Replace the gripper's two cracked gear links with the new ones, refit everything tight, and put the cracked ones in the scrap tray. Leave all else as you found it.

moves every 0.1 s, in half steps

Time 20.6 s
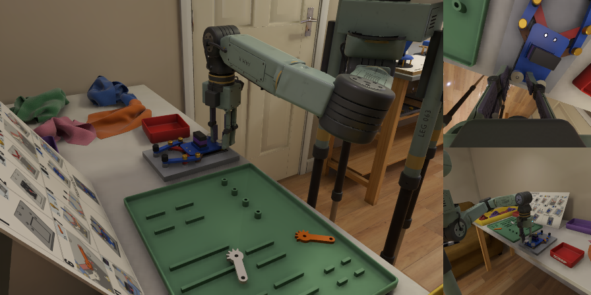C527 R501595452500600500426500568033e556547381

R500500500500616500500
R500500500500616500500e500510497
R500500500500618500500e503490500
R502500499500616500500
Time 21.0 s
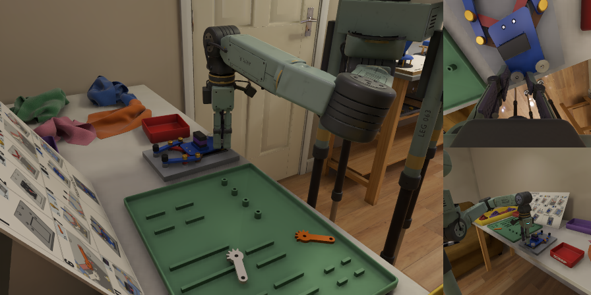C527 R501595452500600500501500600033e556546381

R503500500500616500500
R501500502500608500500
R500500500500570500500
R500500500500520500485
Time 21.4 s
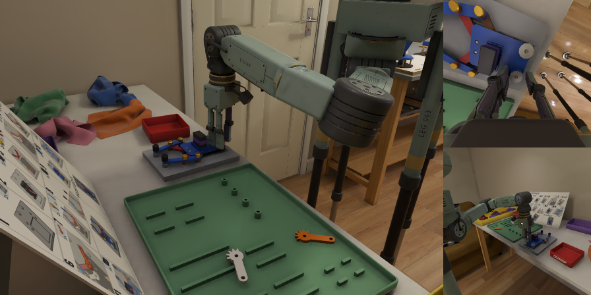C527 R502594452500600500566500575033e556549381

R499500498500458500500
R500500500500412500500
R500500500499388498500
R501500502500384500500
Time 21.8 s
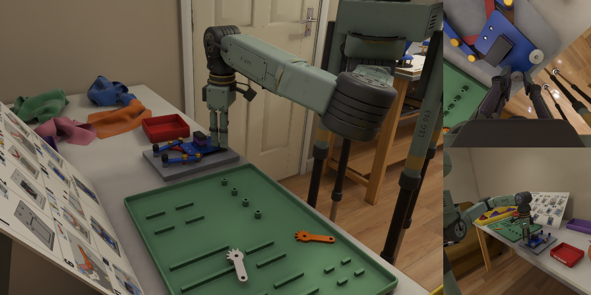C527 R501595452500600500521500598023e556546381

R500498500500384500492
R500498500500384500500
R500498500500384500500
R499498498500382500504
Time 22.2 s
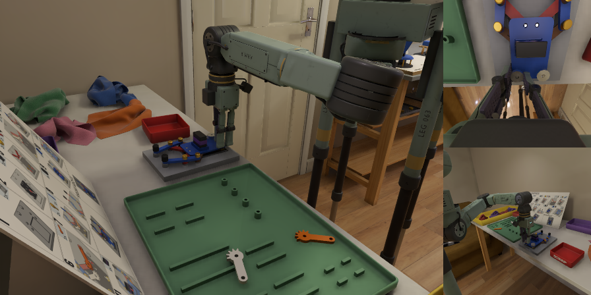C527 R501595452500600500443500582022e558539382

R499498498500382500500
R500498497500384500500
R500500497500382500500
R500500497500382500500
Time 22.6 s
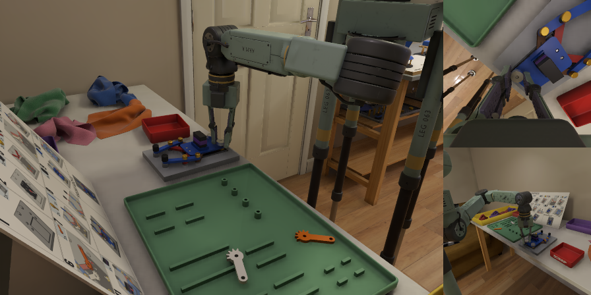C527 R501594452500600500401500512022e560532383

R500500497499382498500
R502500496499384498500e503488503
R503500497500384500500
R503498497500384500500e503498500
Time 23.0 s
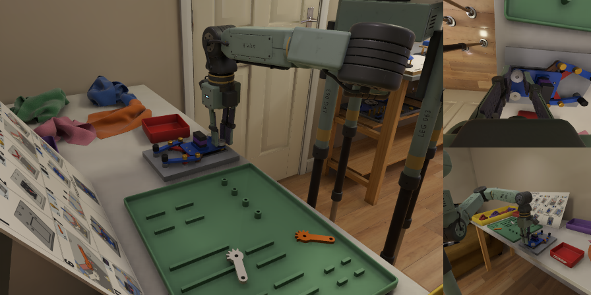C527 R501594452500600501425500434022e561527384

R503498497499384498500e500500500
R503498497499384498500e498500501
R504498499499384498500e499504498
R506498498499384498500e503496500
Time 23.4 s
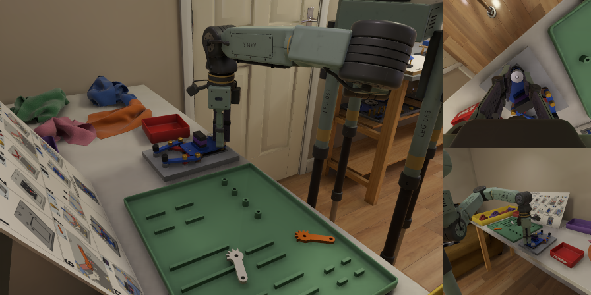C527 R501594452499600500498500400022e561527384

R506498498499382498500e500506497
R507498499499382498500e502498499
R506498500500384497500e499502498
R504500502500384497500e497502500
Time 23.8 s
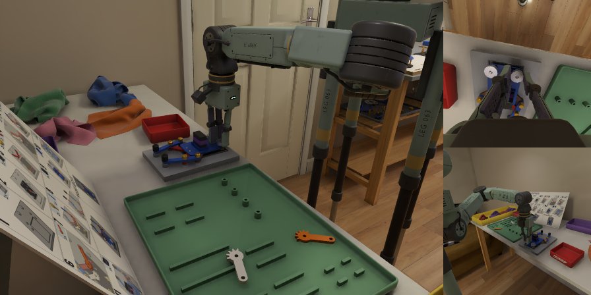C527 R501594452499600500573500432022e561527384

R504498502500382497500
R504498502500382500500e500500500
R504498502500382500500e502500499
R504498502502392499500
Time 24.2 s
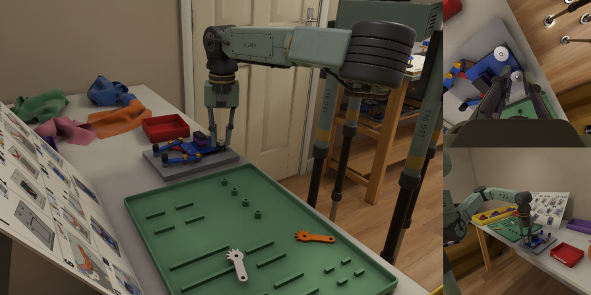C527 R501594452500600500600500508022e561527384

R501498502502428499500
hold
hold
hold
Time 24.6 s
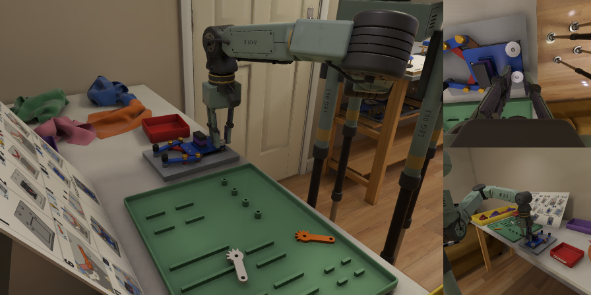C527 R501594452500600500592500539022e561524385

R501500502500546500514
R501500502500594500511
R503500500502616499500e491550487
R502500499502618499500
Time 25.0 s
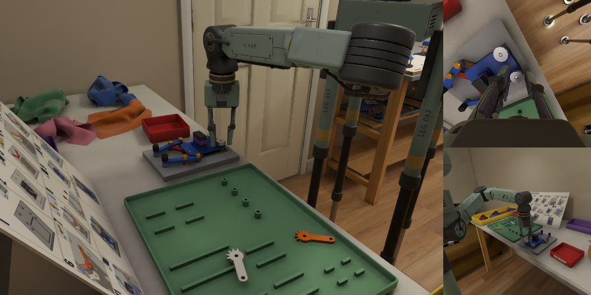C527 R502594452500600500599500488033e560529383

R500498500500616500500
R498498501500618500500
R498500501500618500500
R499500498500616500500e490538495
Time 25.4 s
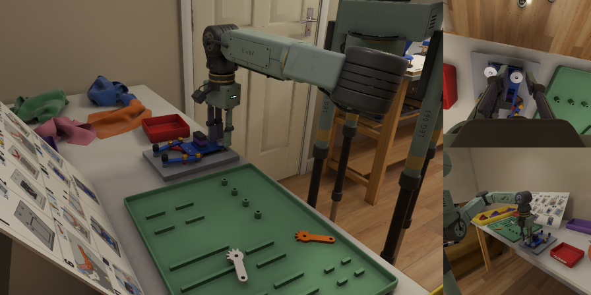C527 R501594452500600500557500418033e558537382

R500500500500616500500
R500502500500616500500
R500502500500614500500
R501500502500616500500e492532499
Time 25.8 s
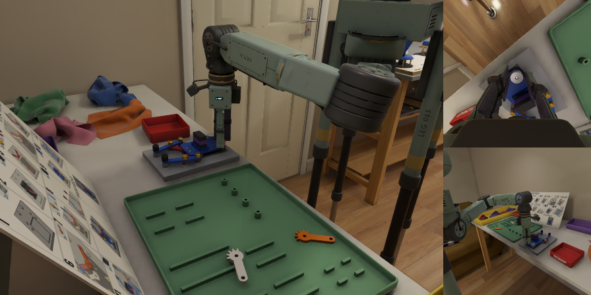C527 R501594452500600500478500402033e557544381

R498498501500618500500
R498498501500618500500e500494500
R500500500500616500500
R502500499500616500500
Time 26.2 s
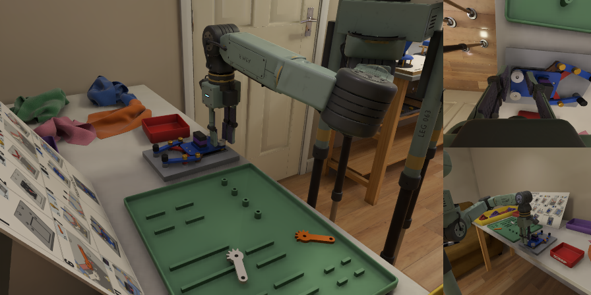C527 R501594452500600500413500450033e556545382

R500500500501618502500e504496499
R500500500501618502500
R501500502500616500500
R501500502500618500500e498500501
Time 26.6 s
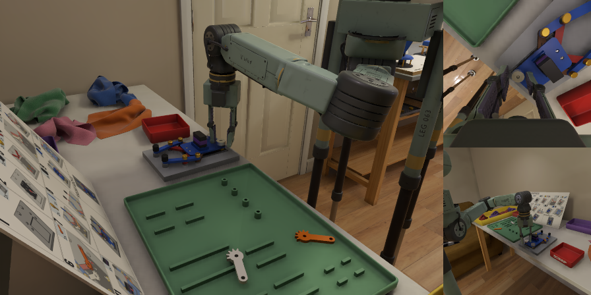C527 R502594452500600500405500532033e556547381

R500500500500616500500e504480502
R502500499500616500500
R500500500500614500500
R498502501500616500500e497496503
